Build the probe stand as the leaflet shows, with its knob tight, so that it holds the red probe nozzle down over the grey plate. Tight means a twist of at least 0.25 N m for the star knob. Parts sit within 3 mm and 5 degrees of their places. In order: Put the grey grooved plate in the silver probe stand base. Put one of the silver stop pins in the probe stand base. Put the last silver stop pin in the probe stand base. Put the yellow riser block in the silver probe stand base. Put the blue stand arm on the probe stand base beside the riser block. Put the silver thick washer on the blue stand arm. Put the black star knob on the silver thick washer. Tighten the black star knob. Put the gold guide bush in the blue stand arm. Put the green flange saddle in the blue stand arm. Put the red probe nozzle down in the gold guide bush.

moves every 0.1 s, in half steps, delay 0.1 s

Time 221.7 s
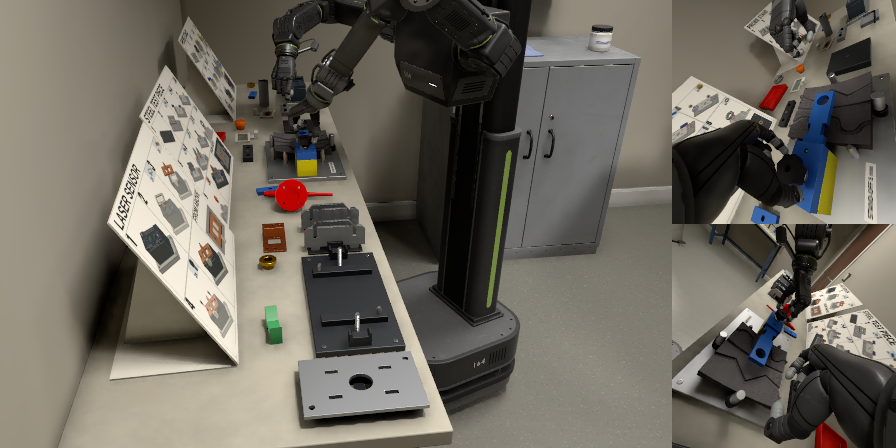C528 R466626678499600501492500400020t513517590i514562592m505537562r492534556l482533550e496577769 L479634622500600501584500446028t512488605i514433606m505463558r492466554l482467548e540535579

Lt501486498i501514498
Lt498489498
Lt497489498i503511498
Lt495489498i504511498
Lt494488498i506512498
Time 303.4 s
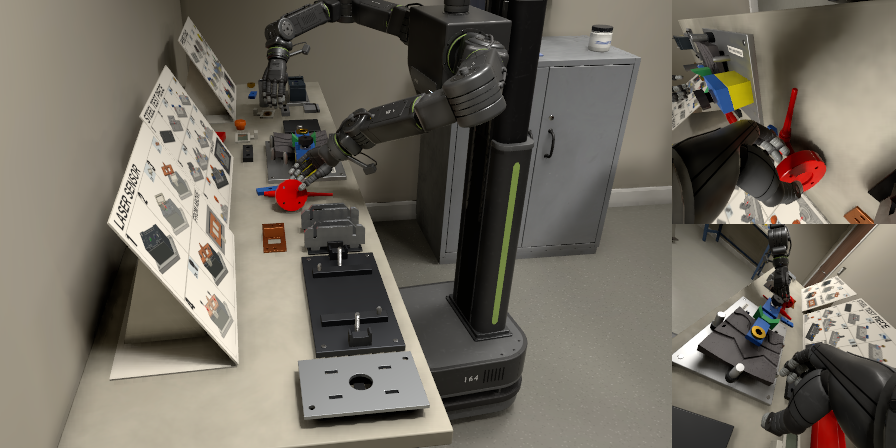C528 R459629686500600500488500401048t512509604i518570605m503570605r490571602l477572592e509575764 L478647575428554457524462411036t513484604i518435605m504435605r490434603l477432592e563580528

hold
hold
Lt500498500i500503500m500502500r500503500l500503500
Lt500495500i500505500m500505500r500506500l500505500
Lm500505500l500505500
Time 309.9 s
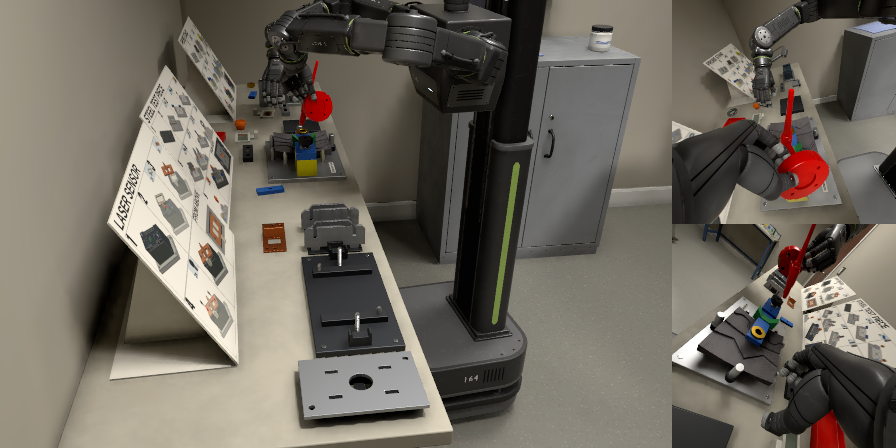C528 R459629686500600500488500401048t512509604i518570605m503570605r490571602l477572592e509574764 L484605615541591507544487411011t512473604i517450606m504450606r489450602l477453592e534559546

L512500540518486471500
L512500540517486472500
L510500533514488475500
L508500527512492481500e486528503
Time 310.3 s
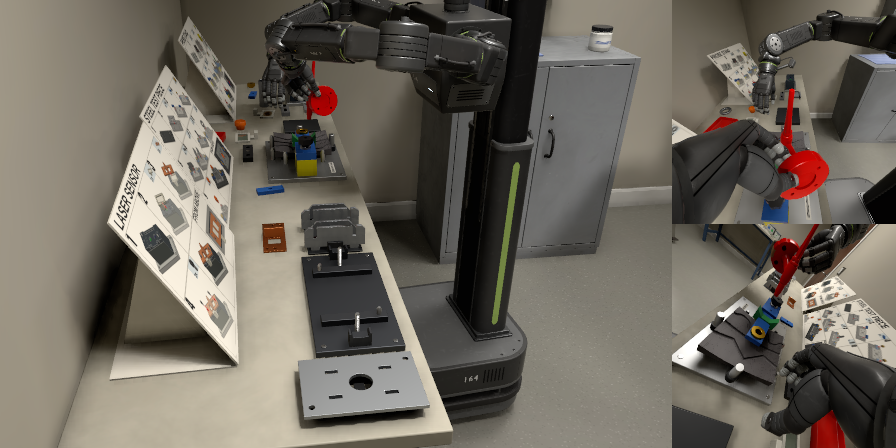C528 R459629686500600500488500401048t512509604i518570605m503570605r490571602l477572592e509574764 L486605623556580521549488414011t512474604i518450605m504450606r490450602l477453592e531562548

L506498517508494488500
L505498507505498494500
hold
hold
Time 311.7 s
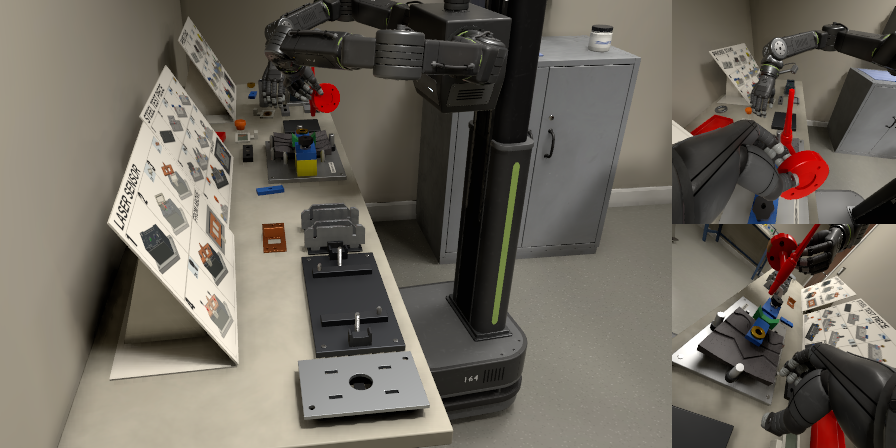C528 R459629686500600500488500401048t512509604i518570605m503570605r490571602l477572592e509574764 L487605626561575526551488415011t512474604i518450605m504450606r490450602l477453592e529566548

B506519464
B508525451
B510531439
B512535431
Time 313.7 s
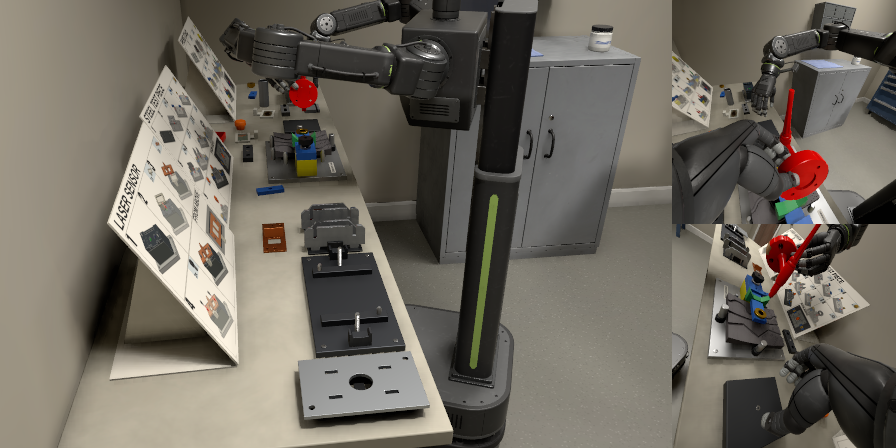C528 R478629708500600499441500419048t512509604i518570605m503570605r490571602l477572592e559574751 L473606642566575493503488401011t513474604i517450605m504450605r489452601l477453592e471566553

L501532499494492500500
L500532500494492500500
L500530497
L501526499497496500500
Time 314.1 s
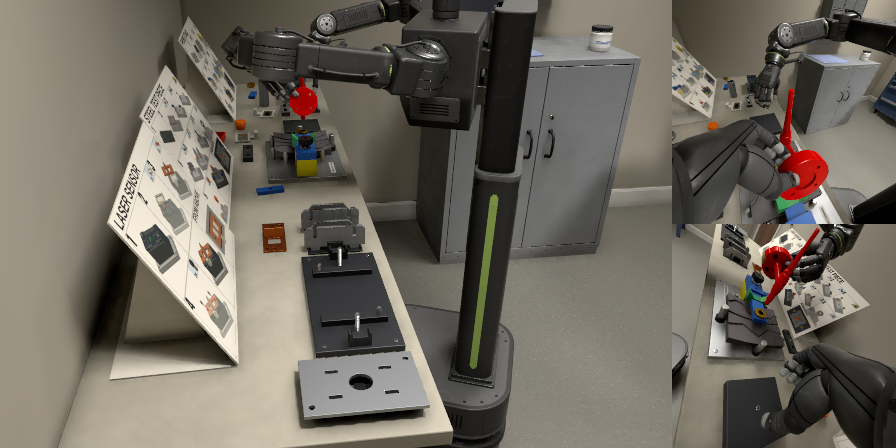C528 R478629708500600499441500419048t512509604i518570605m503570605r490571602l477572592e559574751 L472611642566574493507485401011t513474604i518450605m504450605r489452601l477453592e471568553

L501524499
L501520499t503464481m500513492r501504499
L501514499
hold
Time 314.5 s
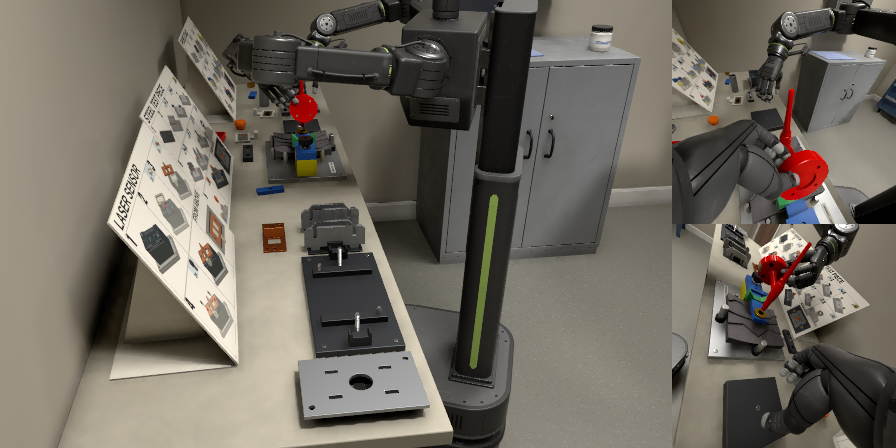C528 R478629708500600499441500419048t512509604i518570605m503570605r490571602l477572592e559574751 L472616642567574493509483402011t513474604i517450605m504450605r489452601l477453592e470570553

hold
L501500499
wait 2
L503500497
L504504498e500496503
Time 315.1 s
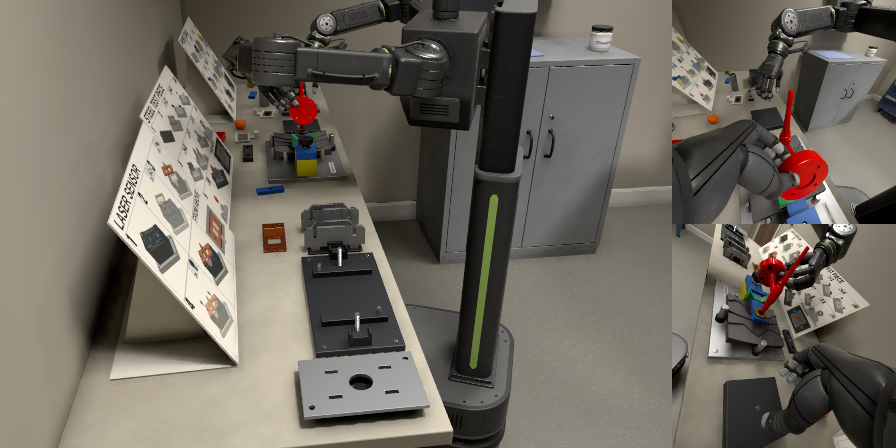C528 R478629708500600499441500419048t512509604i518570605m503570605r490571602l477572592e559574751 L472617642567574493509483402011t513474604i517450605m504450605r489451601l477453592e470570553

L504506498
L503506500
L501506499
L501508499
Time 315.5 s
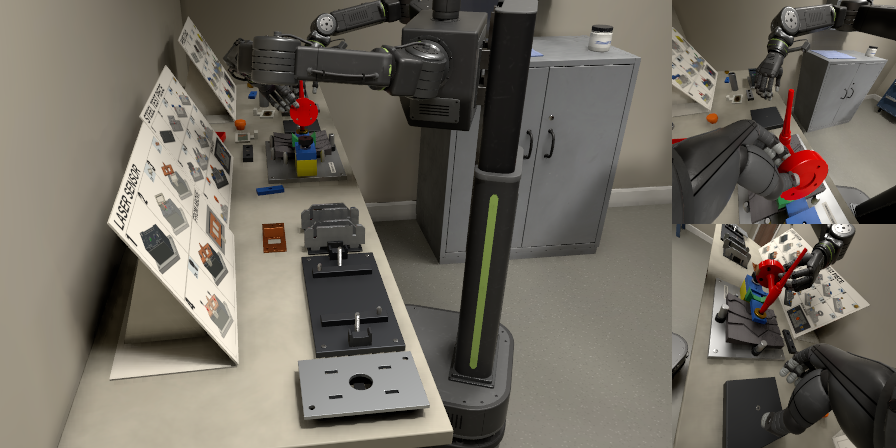C528 R478629708500600499441500419048t512509604i518570605m503570605r490571602l477572592e559574751 L472618642567574493509483402011t513474604i517450605m504450605r489451601l477453592e470570553

L503508497
L503508497
L503508497
L503508497
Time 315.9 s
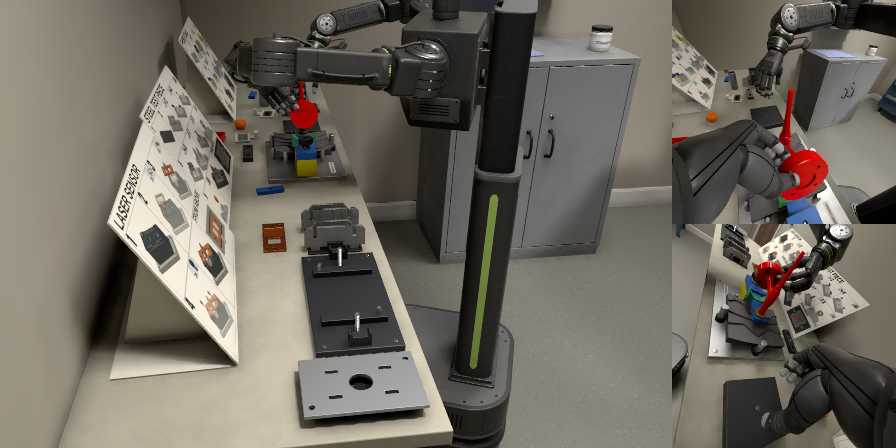C528 R478629708500600499441500419048t512509604i518570605m503570605r490571602l477572592e559574751 L472620642567574493509483402011t513474604i517450605m504450605r489451601l477453592e470570553

L501506499
L501504499
L501504499
L501506499
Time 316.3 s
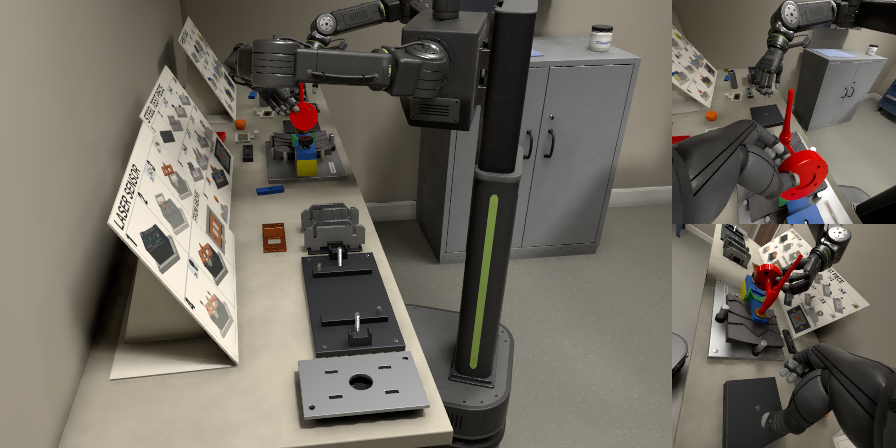C528 R478629708500600499441500419048t512509604i518570605m503570605r490571602l477572592e559574751 L472621642567574493509483402011t513474604i517450605m504450605r489451601l477453592e470571553

L501506499
L501506499
hold
hold
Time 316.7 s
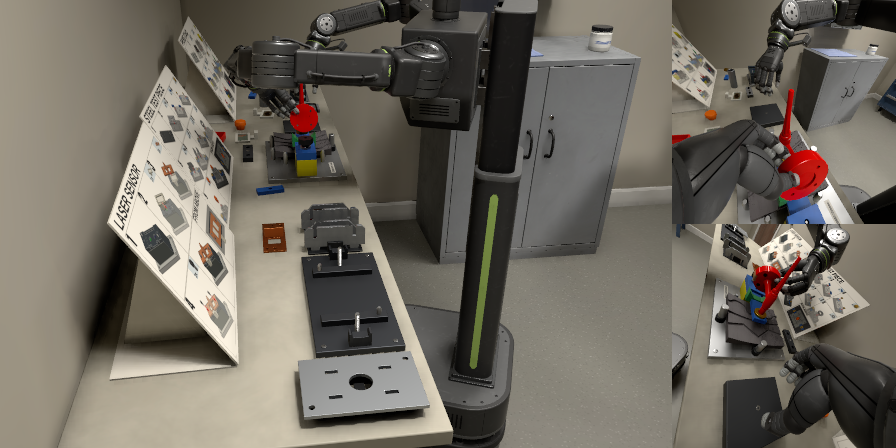C528 R478629708500600499441500419048t512509604i518570605m503570605r490571602l477572592e559574751 L472622642567574493509483402011t513474604i517450605m504450605r489451601l477453592e470572553

Lt502464481m500512494r501505498
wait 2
L501502499
L501506499
L501508499
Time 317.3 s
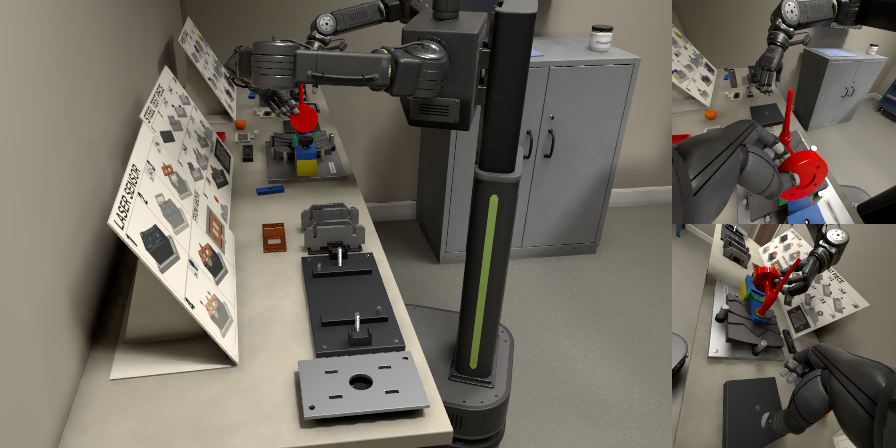C528 R478629708500600499441500419048t512509604i518570605m503570605r490571602l477572592e559574751 L472622642567574493509483402011t513474604i517450605m502450605r490451601l477453592e470572553

L503510497
L503510497
L501510499
L501510499
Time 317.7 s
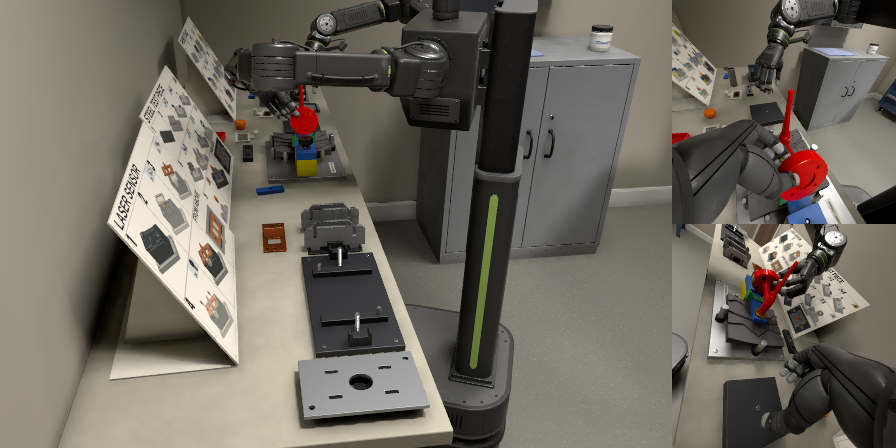C528 R478629708500600499441500419048t512509604i518570605m503570605r490571602l477572592e559574751 L472624642567574493509483402011t513474604i517450605m502451605r490451601l477453592e470573553

L501508499
hold
L501504499
L501504499t501464481i499524487r500504498
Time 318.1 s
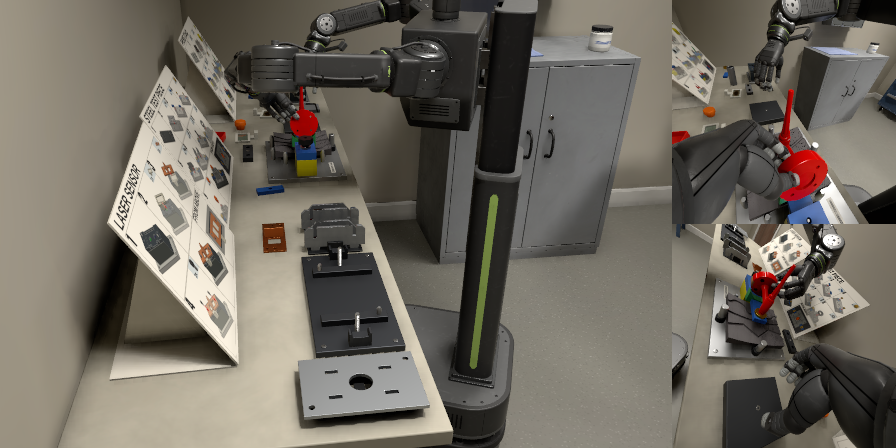C528 R478629708500600499441500419048t512509604i518570605m503570605r490571602l477572592e559574751 L472626642567574493509483402011t513474604i517450605m502451605r490451601l477453592e470574554

L501504499
L501504499
hold
L501504499
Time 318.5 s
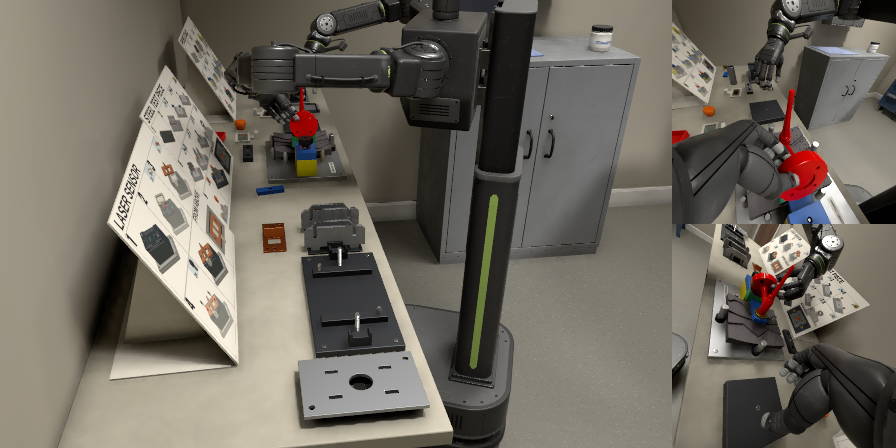C528 R478629708500600499441500419048t512509604i518570605m503570605r490571602l477572592e559574751 L472627642567574493509483402011t512474604i517450605m502451605r489451601l477453592e470574554

hold
L504506498
L503498500
hold
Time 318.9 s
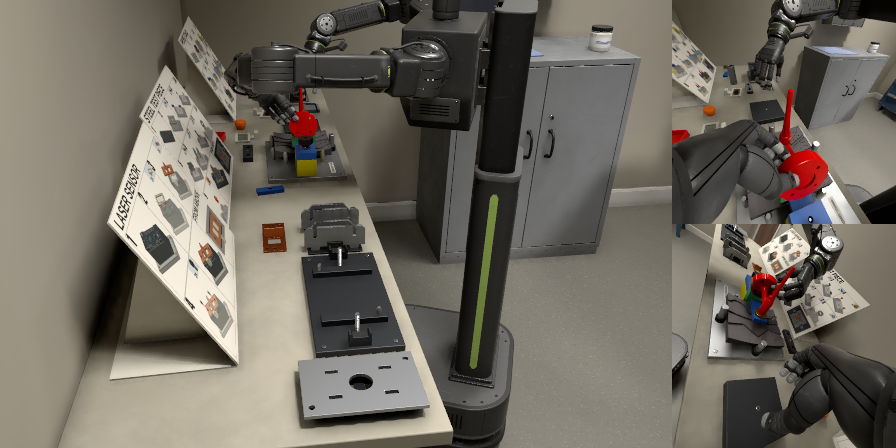C528 R478629708500600500441500419048t512509604i518570605m503570605r490571602l477572592e559574751 L472627642567574493509483402011t512474604i517450605m502451605r489451601l477453592e470575554

hold
hold
hold
hold
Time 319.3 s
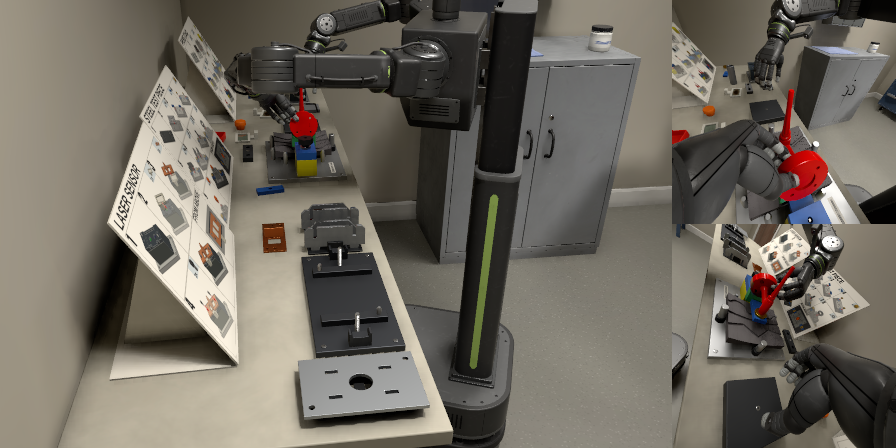C528 R478629708500600500441500419048t512509604i518570605m503570605r490571602l477572592e559574751 L472627642567574493509483402011t512474604i517450605m502451605r489451601l477453592e470575554

L503500497t500476491i499515494m502508497r500502499
Lt500496499i500503499m500501499r500501500
Lt500501500i500499500m500499500r500499500l500499500
Lt500501500i501498500m499498500r500498500l500498500
Lt500501500i500498500m500498500r500497500l500497500
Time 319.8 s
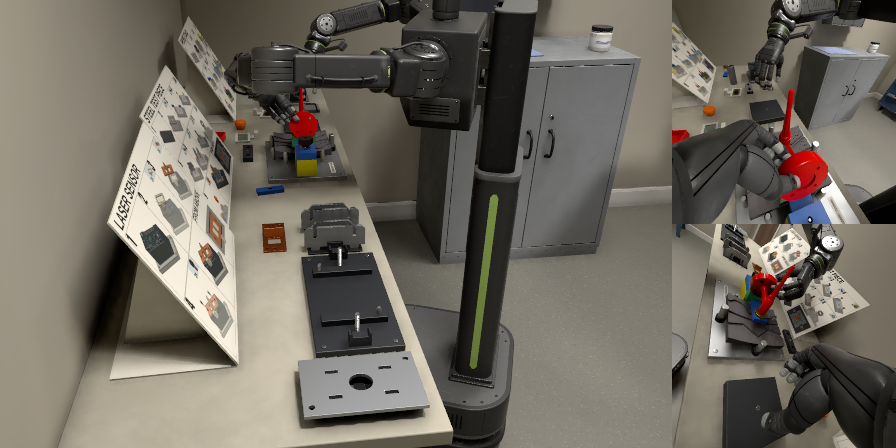C528 R478629708500600499441500419048t512509604i518570605m503570605r490571602l477572592e559574751 L472627642567574493509483402015t512477605i517449605m502449605r489451601l477453592e470575554

Lt500502500i500498500m500497500r500497500l500496500
Lt500506500i500493500m500493500r500492501l500491500
Lt500510500i500488500m500488500r500489501l500486500
Lt500508500i500490500m501490500r500489501
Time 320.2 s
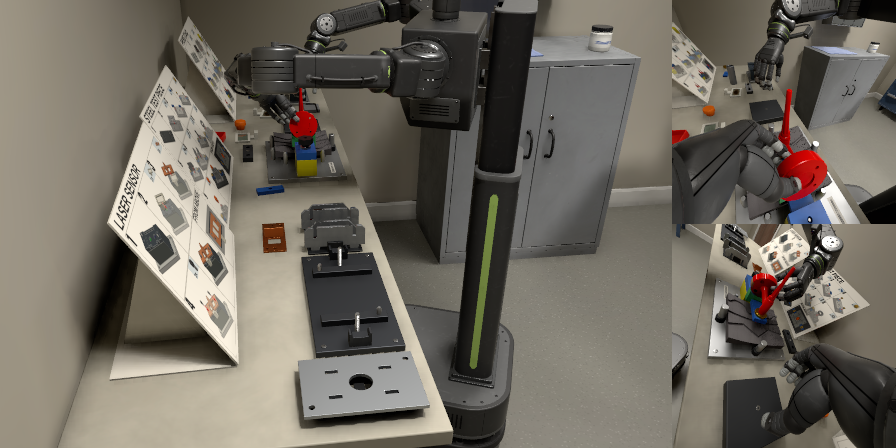C528 R478629708500600499441500419048t512509604i518570605m503570605r490571602l477572592e559574751 L472627642567574493509483402023t512480605i517444605m502444605r489445601l476446592e470575554

Lt500504500l500490500
hold
Lm501499500
hold
hold
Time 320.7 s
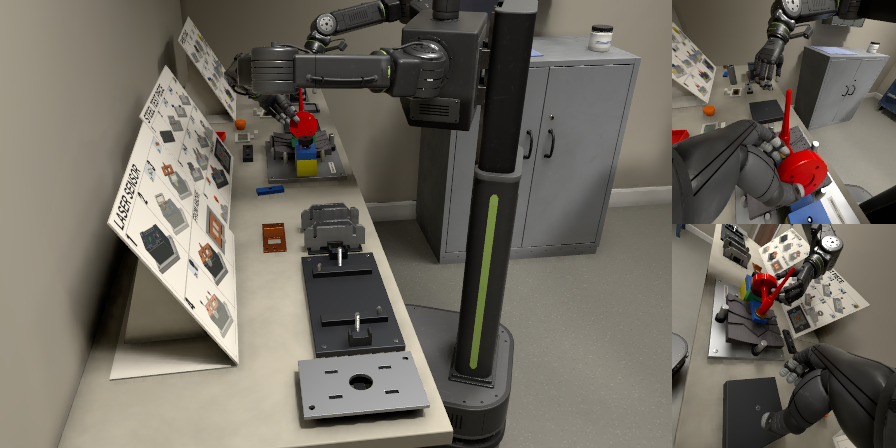C528 R478629708500600499441500419048t512509604i518570605m503570605r490571602l477572592e559574751 L472627642567574493509483402037t512486605i517436605m503436605r489436602l476434592e470575554

hold
L496492499r501499500
L490486499t500501500i501499500m500499500r501498500l501499500
L480474501
L475466501t500502500i500498500m500498500r500497500l500497500
L469456493t500504500i500496500m500496500r500496500l500496500
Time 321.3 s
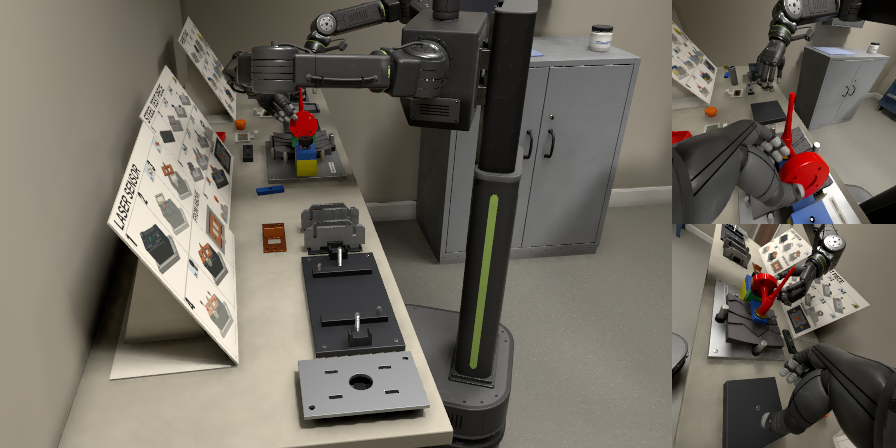C528 R478629708500600499441500419048t512509604i518570605m503570605r490571602l477572592e559574751 L471626642567574493509483402038t512486605i518435605m503435605r490435602l477434592e470574554

L467448483t500502500i500498500m500498500r500498500l500498500
L473442464500500506500t500506500i500494500m500494500r500494500l501496500
L482442448499500513500t500502500i500498500m500498500r500498500l500498500e517464464
L495448434497500524500t500506500i500494500m500494500r500494500l500496500
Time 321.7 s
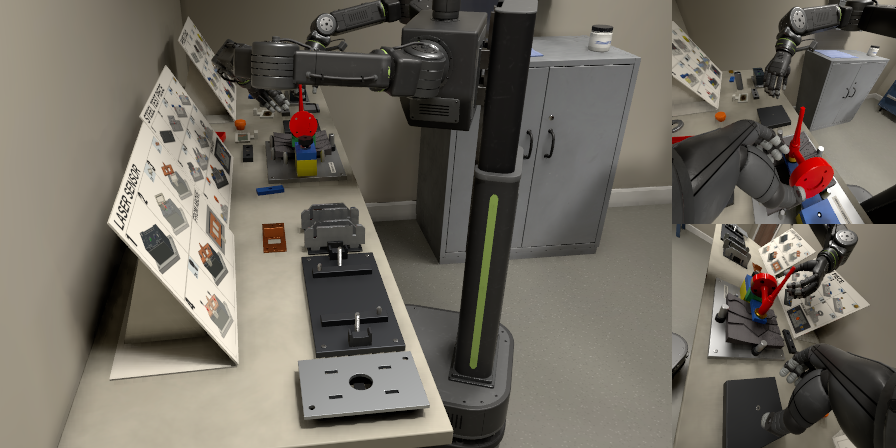C528 R478629708500600499441500419048t512509604i518570605m503570605r490571602l477572592e559574751 L466619641566574493509483402044t512489605i518432605m503432605r490432602l477430592e470572554

L506456425496500531500t500502500i500498500m500498500r500499500
L513462420493500537500t501505500i500495500m500495500r500495500l500497500
L516466420495500538500i500498500m500498500r500498500l500497499
L514472431494500533500t500504500i500496500m500496500r500496500l500497499
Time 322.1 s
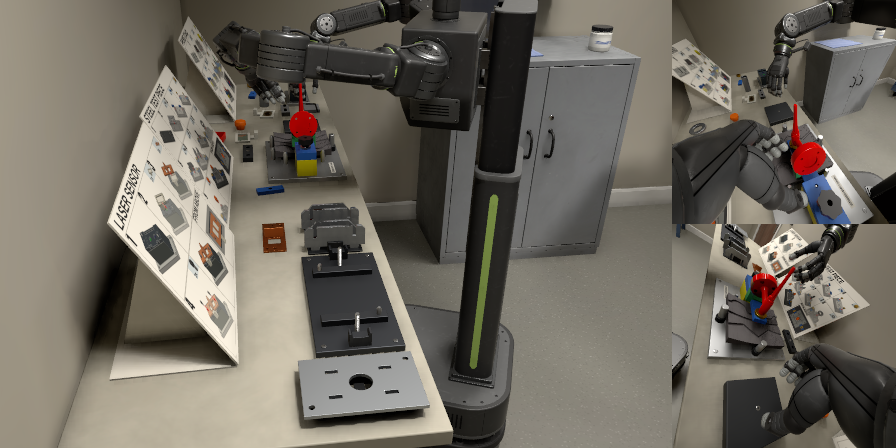C528 R478629708500600499441500419048t512509604i518570605m503570605r490571602l477572592e559574751 L465610629553584492513483402054t512494605i518427606m503427605r490427602l477425592e476565542

L510478447496502526500i500498500m500498500r500498500
L507486469497502516500
hold
hold
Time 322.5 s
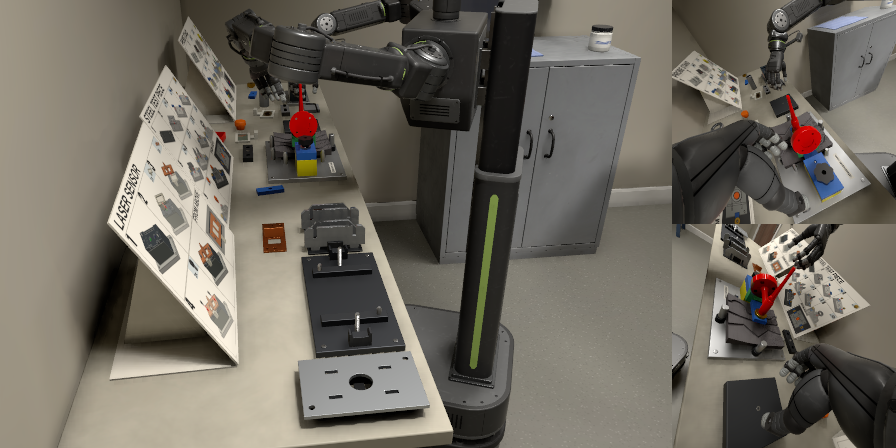C528 R478629708500600500441500419048t512509604i518570605m503570605r490571602l477572592e559574751 L466606619539592490515483403061t512498605i518424606m503424605r490423602l477423591e482562533

hold
Ll500499500
hold
hold
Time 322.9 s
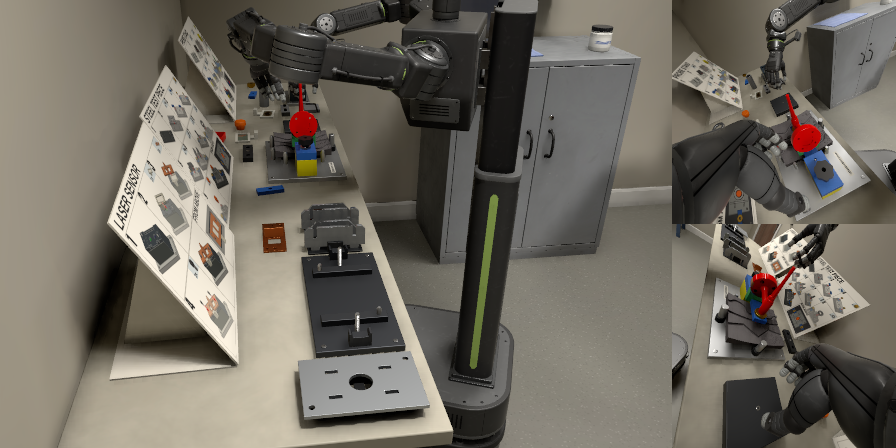C528 R478629708500600500441500419048t512509604i518570605m503570605r490571602l477572592e559574751 L466606618538592490515483403061t512498605i518424606m503424605r490423602l477422591e482562532

hold
hold
hold
hold
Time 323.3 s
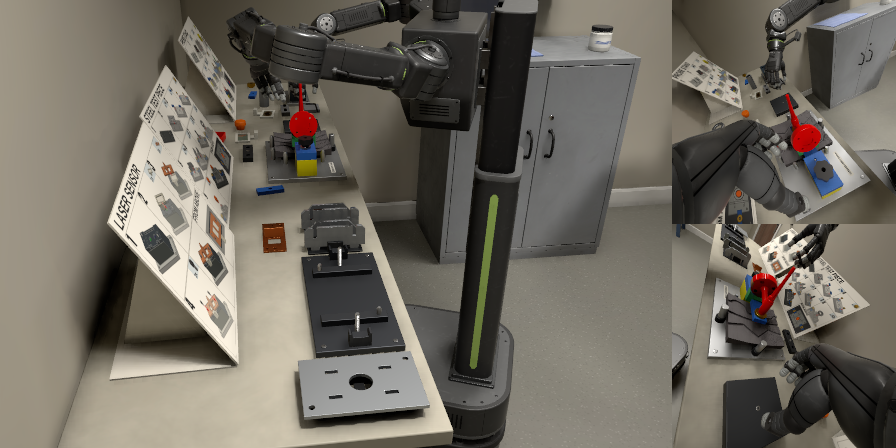C528 R478629708500600500441500419048t512509604i518570605m503570605r490571602l477572592e559574751 L466606618538592490515483403061t512498605i518424606m503424605r490423602l477422591e482562532

done
